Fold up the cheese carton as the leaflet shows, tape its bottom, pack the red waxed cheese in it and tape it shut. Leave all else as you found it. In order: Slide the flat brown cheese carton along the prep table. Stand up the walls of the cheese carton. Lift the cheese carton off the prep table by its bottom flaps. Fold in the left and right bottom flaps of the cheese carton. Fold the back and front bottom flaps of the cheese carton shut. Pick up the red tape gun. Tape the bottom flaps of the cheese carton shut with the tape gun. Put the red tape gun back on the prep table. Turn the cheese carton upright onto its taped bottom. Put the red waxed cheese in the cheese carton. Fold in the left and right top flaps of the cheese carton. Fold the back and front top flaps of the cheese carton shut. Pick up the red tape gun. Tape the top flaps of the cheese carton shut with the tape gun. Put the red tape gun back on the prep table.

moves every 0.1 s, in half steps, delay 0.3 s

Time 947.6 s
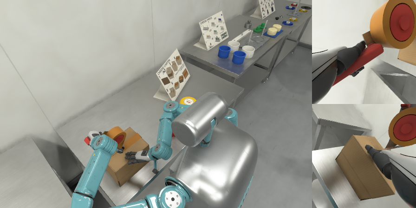C544 R472749384494600502409494541028t554604575i527642599m505654601e515706443 L411701382446584497534519408000t563402577i521460575m505457570e433675291

Rt501499500 L440516444503500495500
Rm500497504 L437520442507500493500
Rt501500500i501499501m500495507 L435526438511500490500
Ri501499501 L436532437514500485500
Ri501498501m500494508 L436538444518500483500
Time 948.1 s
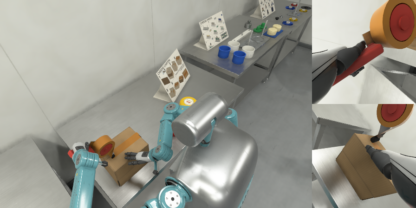C544 R472751384493600503409492542033t555604574i526646594m504658596e515709443 L397704368450587501535521409000t563402577i521460575m505457570e439680276

Ri501498502m500491511 L439542458518500483500
Rt501500500i502498501m500491511 L452540475518498483500m500499493
Ri502498501m501490511 L476534497517498484500i501500492
Ri502499499 L500526514515500488500t500500501
Rt498500500i502500498 L522516530511500490500m500499493
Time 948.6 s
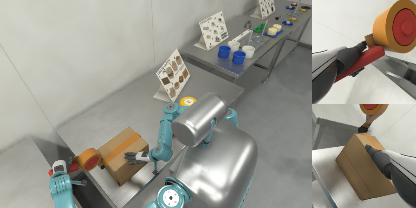C544 R471750384492600503410491542032t556604574i526644596m504657598e515709443 L381714354464592514538529412000t564404579i521461575m505458569e446685266

Rt499500500i502501497 L528508531i501500492
Ri502502496m500490510 L521504523503500495500
Ri502502495m500490511 L513508513m501498492
Ri502503494m500489511 L509516508i501499491
Ri502504493 L507524504m501498492
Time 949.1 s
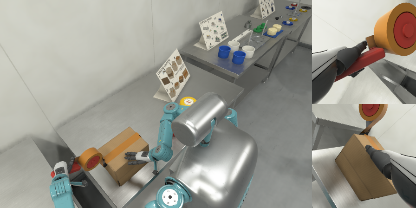C544 R471750384491600504410491542031t555604574i527644597m504656599e515709443 L383720359470593521541533415000t566405579i521463575m504459568e445686267

Ri501504493m502489512 L504526505
Ri499503496 L504524505i501499491
Ri499501499 L504516505
Ri499500500m503487513 L498510496
Rm503487514 L479508480
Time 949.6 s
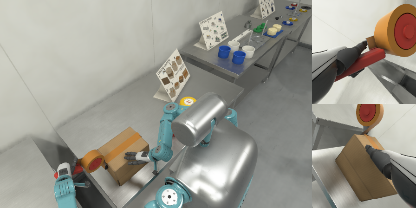C544 R471750384492600504410491542032t555604574i528646594m503656599e515709443 L384725359469593520541532414000t566405579i520463575m504459568e445687267

Ri499499501m503486514 L466500465
Ri499498502 L456484456506500494500
Ri500498503m502486514 L464478463
Ri500498502m502486514 L481484481
Rm502486514
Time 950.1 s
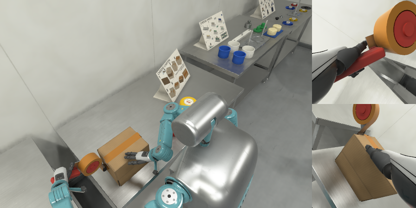C544 R471750384491600504410490542031t555604574i527646594m504655600e515709443 L379727354471593522541533415000t566405579i521463575m505459568e445688266

Rm502485514
hold
R503510499 L499496502
R501490506m502485514 L492470497504500493500
R500464514495496492500e503468521 L486438492508498491500
R501448529497494493500m501487512e506436536 L486422492510498487500
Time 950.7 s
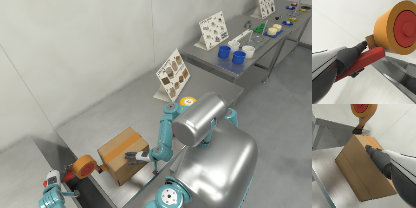C544 R471750384491600504410490542030t555604574i527643597m504654601e515709443 L376725351471593523541533415000t566405579i521463575m505459568e446687266

R503442544499492497500m500492507e515418552 L492426490509498482500
R506454570498490499500m499507494e540436572 L500448493509498475500
R511472592498486499500m498510491e569464590 L509474496507494469500
R514482603498484499500m498511490e589482595 L519498500507494466500
R517484605500484500500m499508492e598496584 L523512500507494466500
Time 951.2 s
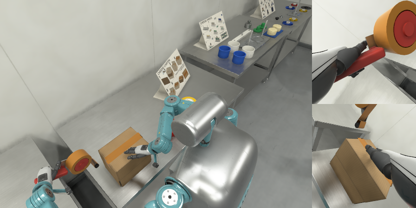C544 R471740390493600503408492538022t555604574i527643597m506639615e516698450 L373711349478594527544534417000t566405579i521463575m505459568e444685267

R521488603501486498500e604504576 L524522499506494464500
R528492602501486498500e612502567 L526524500506492464500
R538500599499484497500e620498558 L526526500505492465500
R547504595499484497500m500501499e628496549 L528526501505494465500
R555508590499484497500e627496534 L526526500505494465500
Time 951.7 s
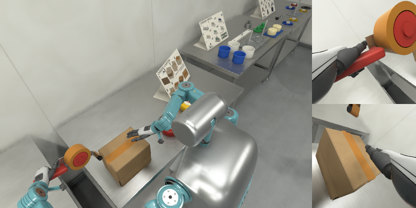C544 R475735415493600502404493526029t556604574i527643597m504652603e539693472 L378711349503595531557524421000t566405579i521463575m505459568e443685269

R555508590499484497500e627496522 L526526500507494466500
R555508590499484497500e623494510 L526526500507494466500
R552508587499484497500e612494501 L526526500506494468500
R535504557e568494497 L519516500505496477500
R514502523 L507506500
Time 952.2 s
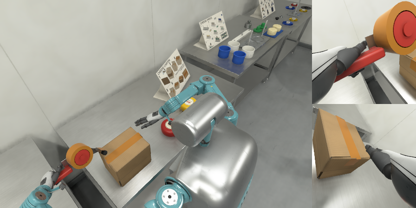C544 R487736440495600500401495511030t556604574i527643597m504654602e571692483 L386718349528589535566508426000t565404579i521463575m505459568e443686269

hold
hold
R500500500
hold
hold
